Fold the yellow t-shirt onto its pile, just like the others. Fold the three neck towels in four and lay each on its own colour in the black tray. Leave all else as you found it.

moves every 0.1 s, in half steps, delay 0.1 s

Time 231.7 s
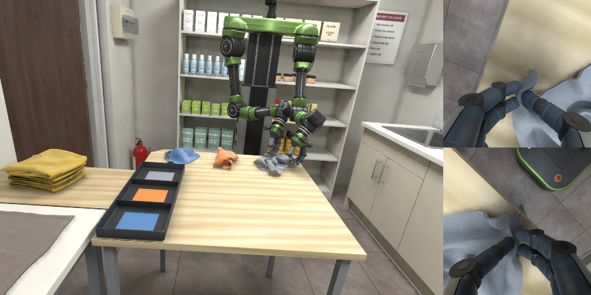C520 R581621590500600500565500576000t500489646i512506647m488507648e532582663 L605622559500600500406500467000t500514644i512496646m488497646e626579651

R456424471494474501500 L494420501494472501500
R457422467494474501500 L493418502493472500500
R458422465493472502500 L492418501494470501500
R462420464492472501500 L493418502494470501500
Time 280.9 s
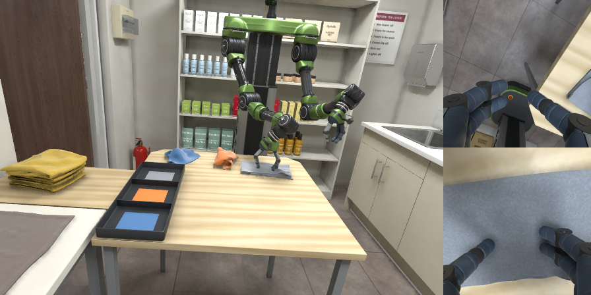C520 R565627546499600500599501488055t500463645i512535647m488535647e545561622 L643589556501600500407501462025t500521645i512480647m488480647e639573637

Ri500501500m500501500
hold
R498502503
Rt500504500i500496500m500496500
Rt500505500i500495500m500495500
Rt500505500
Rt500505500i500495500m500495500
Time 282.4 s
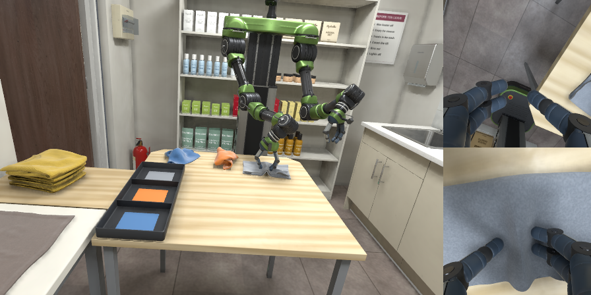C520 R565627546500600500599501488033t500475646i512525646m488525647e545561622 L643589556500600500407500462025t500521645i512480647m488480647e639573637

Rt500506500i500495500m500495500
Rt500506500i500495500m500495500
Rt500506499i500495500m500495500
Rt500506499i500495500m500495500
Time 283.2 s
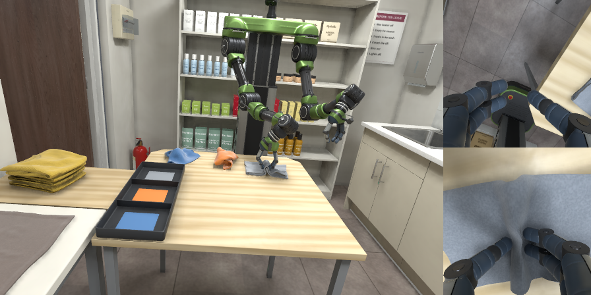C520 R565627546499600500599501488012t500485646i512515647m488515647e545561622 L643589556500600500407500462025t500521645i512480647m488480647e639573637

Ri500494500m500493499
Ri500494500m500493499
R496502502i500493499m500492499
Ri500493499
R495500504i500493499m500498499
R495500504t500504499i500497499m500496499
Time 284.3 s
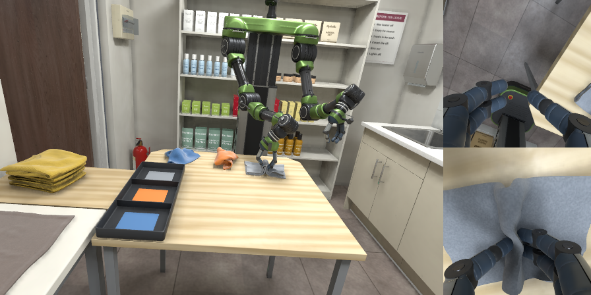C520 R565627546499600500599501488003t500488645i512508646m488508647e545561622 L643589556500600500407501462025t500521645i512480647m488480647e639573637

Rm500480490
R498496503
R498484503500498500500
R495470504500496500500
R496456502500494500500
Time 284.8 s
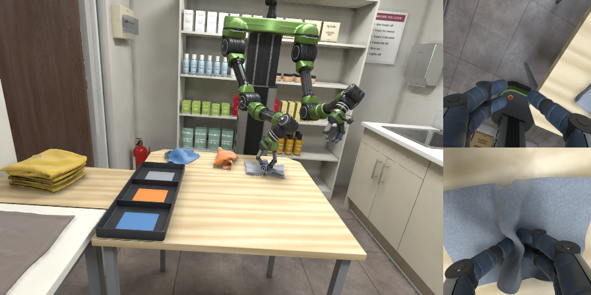C520 R565626546499600500599501489002t500488644i512507646m488508647e544562622 L643590556500600500407501462025t500521645i512480647m488480647e639573637

R496448499498492499500
R494440501497486500500
R496434502496478502500
R498430503495472504500
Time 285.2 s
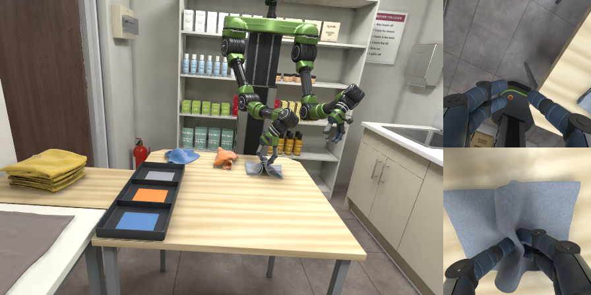C520 R564619546500600500600500493002t500489644i512507646m488508647e544563623 L643589556500600500407501462025t500521645i512480647m488480647e639573637

R498430503494468505500
R496430502492468507500i500482491
R495432504494468505500
R493440502496464505500
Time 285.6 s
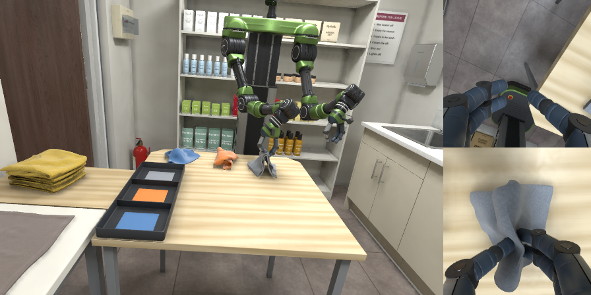C520 R564608546498600496600502508001t500489644i512507646m488508646e543565626 L643589556500600500407501462025t500521645i512480647m488480647e639573637

R492448501500460503500
R490458500503458500500
R490460497503458500500
R488460499503458500500
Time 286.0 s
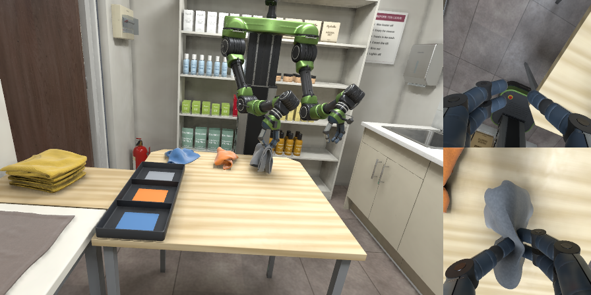C520 R563600546497600495596504528001t500489644i512507646m488507646e543567628 L643589556500600500407500462025t500521645i512480647m488480647e639573637

R488458499503456500500
R488458499504456501500
R487458497504456501500
R487456497506456499500
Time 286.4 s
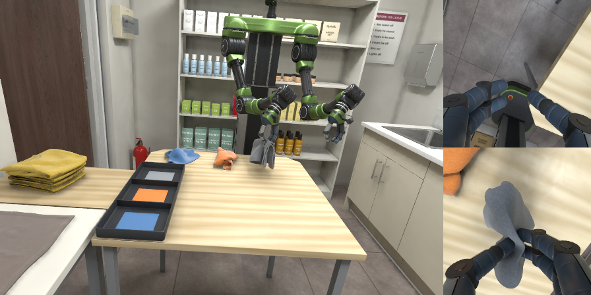C520 R561594546498600497587503549001t500489644i512507646m488507646e541568629 L643589556500600500407501462025t500521645i512480647m488480647e639573637

R487456497504458498500
R488456499504458498500
R490458500503460500500
R493470500501470498500
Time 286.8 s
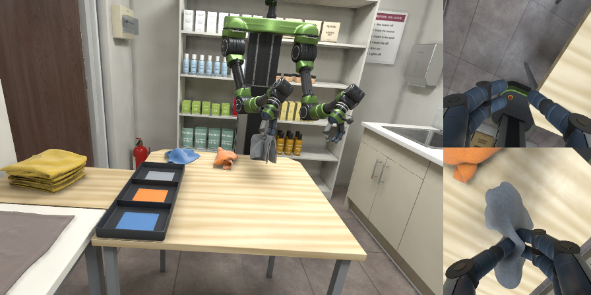C520 R560587545499600499573501568000t500490644i512507646m488507646e540568629 L643590556500600500407501462025t500521645i512480647m488480647e639573637

hold
hold
R499496502500498500500
hold
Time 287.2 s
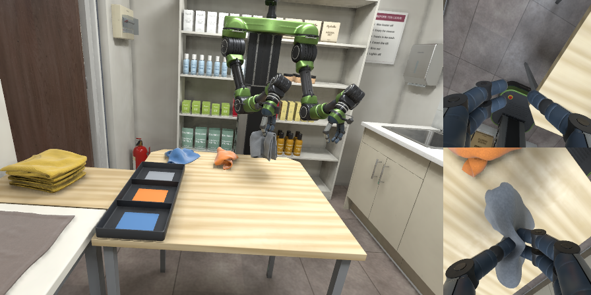C520 R559584545500600500564500577000t500490644i512507646m488507646e539568628 L643589556501600500407501462025t500521645i512480647m488480647e639573637

hold
hold
hold
hold
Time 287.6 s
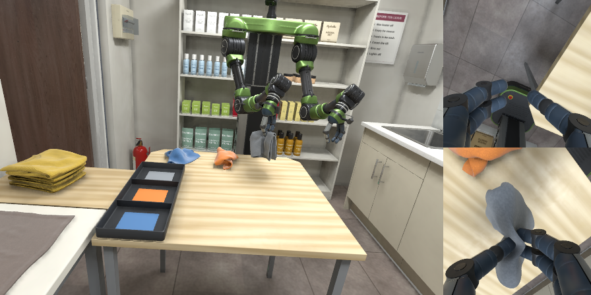C520 R559584545500600500564500577000t500490644i512507646m488507646e539568628 L643590556501600500407501462025t500521645i512480647m488480647e639573637

hold
hold
hold
hold
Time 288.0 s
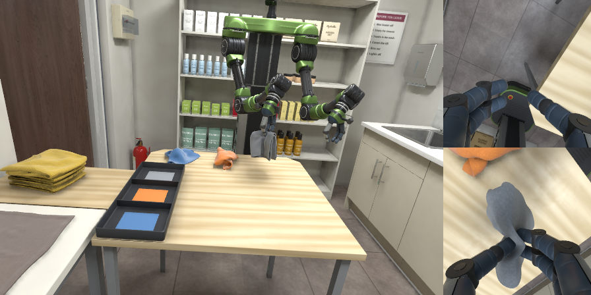C520 R559584545500600500564500577000t500490644i512507646m488507646e539568628 L643589556501600500407501462025t500521645i512480647m488480647e639573637

hold
hold
hold
hold
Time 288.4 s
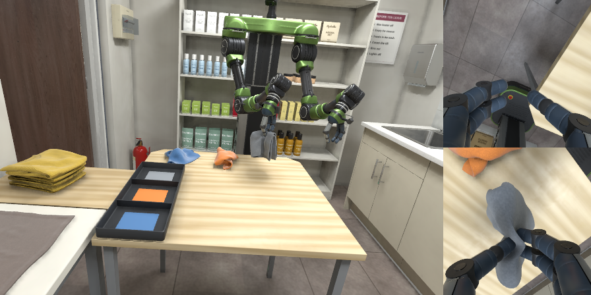C520 R559584545500600500564500577000t500490644i512507646m488507646e539568628 L643589556501600500407501462025t500521645i512480647m488480647e639573637

hold
hold
hold
R490500477496490502500
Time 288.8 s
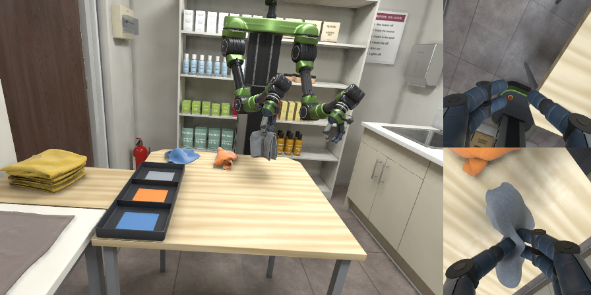C520 R559584545500600500564500577000t500490644i512507646m488507646e539568628 L643589556501600500407501462025t500521645i512480647m488480647e639573637

R479502451490480503500
R474502429486472505500
R471502420484470505500
R471500417481470505500
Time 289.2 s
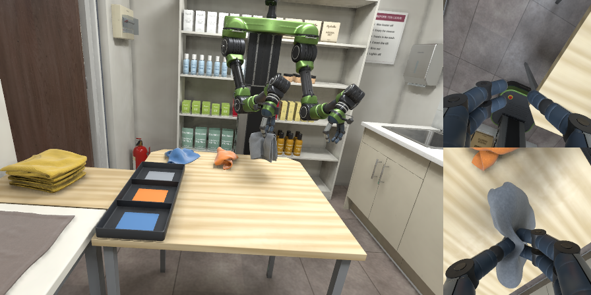C520 R557584539499600497558504581000t500490644i512507646m488507646e538567627 L643589556500600500407500462025t500521645i512480647m488480647e639573637

R471502417481468505500
R469502416481468505500
R468502414481468505500
R468502414481468505500
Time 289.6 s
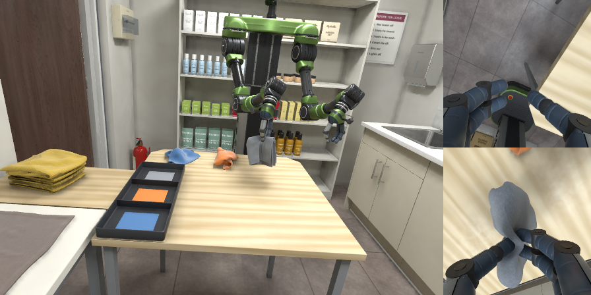C520 R553585525497599487544513589000t500490644i512507646m488506646e536565623 L643589556501600500407501462025t500521645i512480647m488480647e639573637

R469504416481468505500
R470502414481468505500
R470498411481468505500
R468498410481468505500
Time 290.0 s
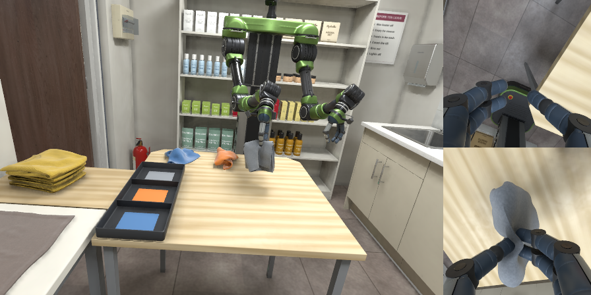C520 R548585511497597478528522594000t500490644i512507646m488506646e533563619 L643590556501600500407501462025t500521645i512480647m488480647e639573637

R467498412481468505500
R467500412481468505500
R469500418481470505500
R477500442485478503500
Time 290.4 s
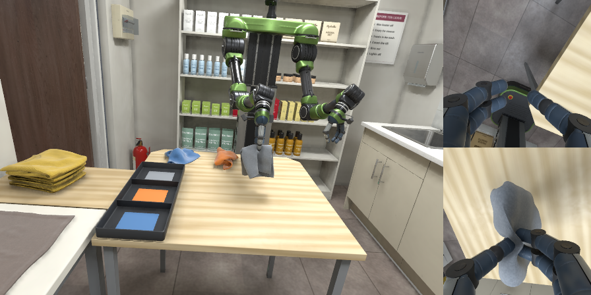C520 R544585497498595469511531594000t500490644i512507646m488506646e530559614 L643589556501600500407501462025t500521645i512480647m488480647e639573637

R486498466
hold
R498498499497498500500
R499498502
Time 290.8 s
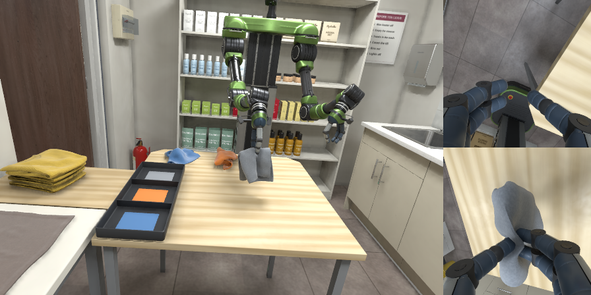C520 R541586489500593463502537593000t500490644i512507646m488506646e528556610 L643589556501600500407501462025t500521645i512480647m488480647e639573637

hold
hold
B500498500
B501491500
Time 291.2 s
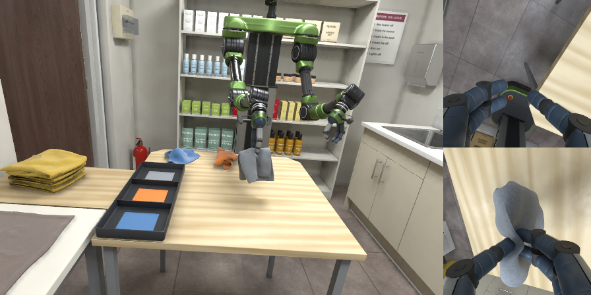C520 R541586489500593463501537593000t500490644i512507646m488506646e528556610 L643589556501600500407501462025t500521645i512480647m488480647e639573637

B502481499
B503470499
B504460498
B505451498
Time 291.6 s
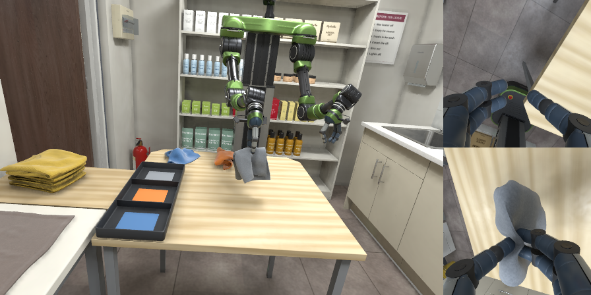C520 R535585488499593463501537593000t500490644i512507646m488506646e520556610 L636590555500600500407500463025t500521645i512480647m488480647e632573636

B506444497
B506439497
B506435497
B506432497
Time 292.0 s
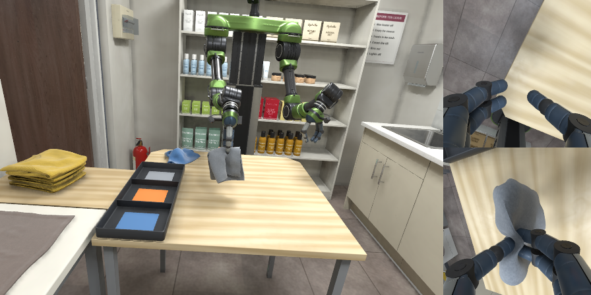C520 R509586485500593463502537593000t500490644i512507646m488506646e497556607 L611589551501600500407501463025t500521645i512480647m488480647e609573632

B507431497
B507431497
B507433497
B506437497
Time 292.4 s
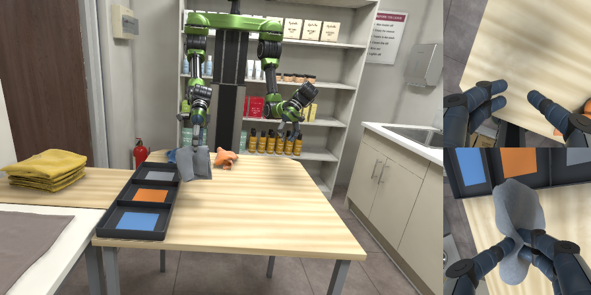C520 R478586482499593463503537593000t500490644i512507646m488506646e467556604 L581589547501600500407501464025t500521645i512480647m488480647e579573628

B506442497
B505449498
R505496504 B505457498
B504466498
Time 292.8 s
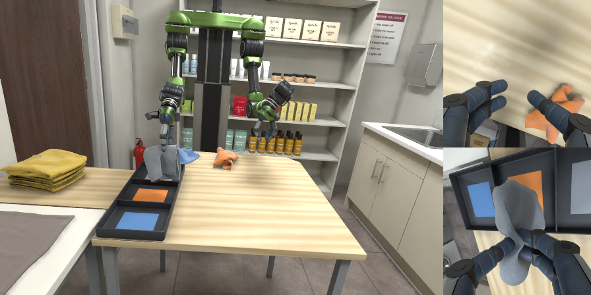C520 R451586479499593463504537593000t500490644i512507646m488506646e442556601 L554589543501600500406501465025t500521645i512480647m488480647e554573625

B503475499
B501485500
hold
hold
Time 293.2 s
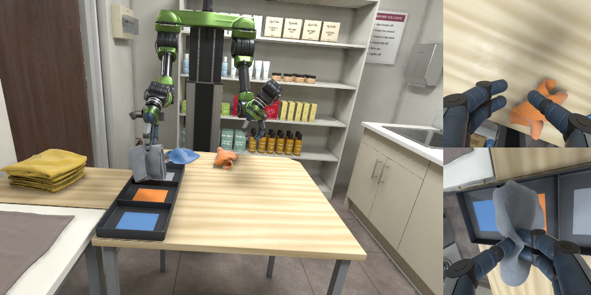C520 R439586477499593463504537593000t500490644i512507646m488506646e430556600 L543589541501600500406501465025t500521645i512480647m488480647e542573623

hold
hold
hold
hold
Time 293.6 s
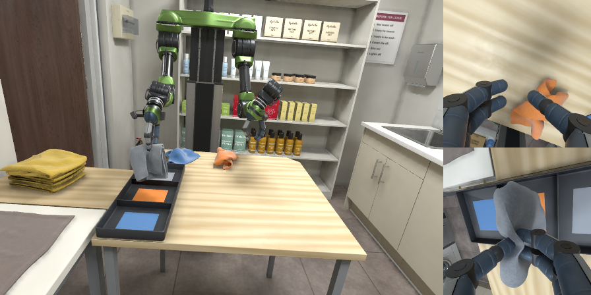C520 R440586478499593463504537593000t500490644i512507646m488506646e430556600 L544590542500600500406500465025t500521645i512480647m488480647e542573623

hold
hold
hold
hold
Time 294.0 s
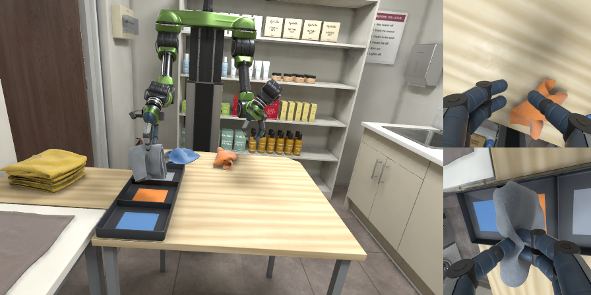C520 R440586478499593463504537593000t500490644i512507646m488506646e430556600 L543589542501600500406501465025t500521645i512480647m488480647e542573623

hold
hold
hold
hold
R504516498497498500500
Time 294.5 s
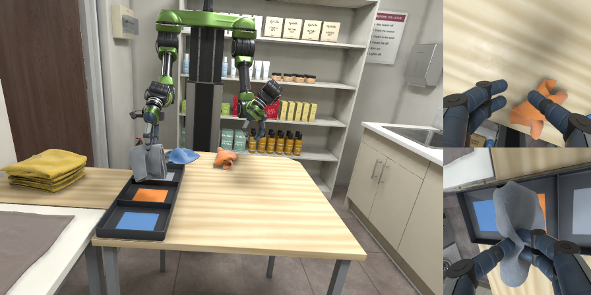C520 R440586478499593463504537593000t500490644i512507646m488506646e430556600 L543589542501600500406501465025t500521645i512480647m488480647e542573623

R508534493494496501500
R512550491494494501500
R510554490494494501500
R511556489494494501500
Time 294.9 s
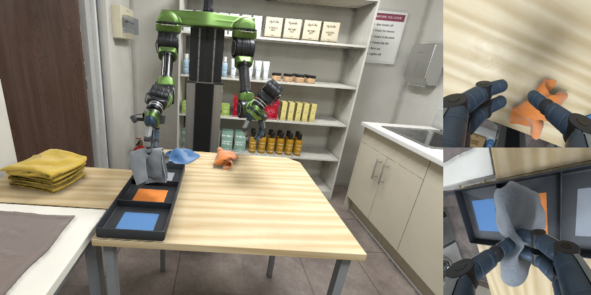C520 R441590477499592461503539592000t500490644i512507646m488506646e430556600 L543589542501600500406501465025t500521645i512480647m488480647e542573623

R510554493492494501500
R509544512
R503532535493496500500
R501520554493498500500
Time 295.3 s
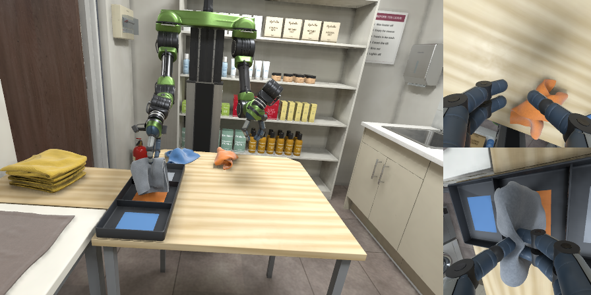C520 R443598475500591458500542591000t500490644i512507646m488506646e431557601 L543590542501600500406501465025t500521645i512480647m488480647e542573623

R500512563493500500500
R500510566493500500500
R497512566493500500500
R498518564492500501500
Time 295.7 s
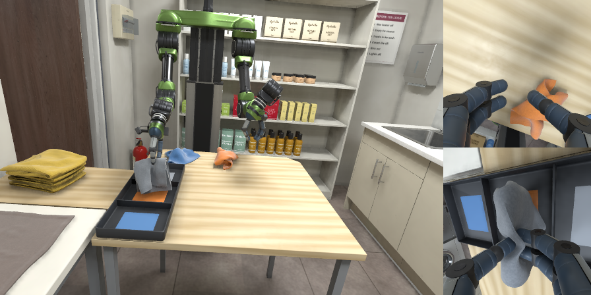C520 R443601483500589455500545589000t500490644i512507646m488506646e430565610 L543589542501600500406501465025t500521645i512480647m488480647e542573623

R498522564492500501500
R500526563492500501500
R501526561492500501500
R501526561492498501500
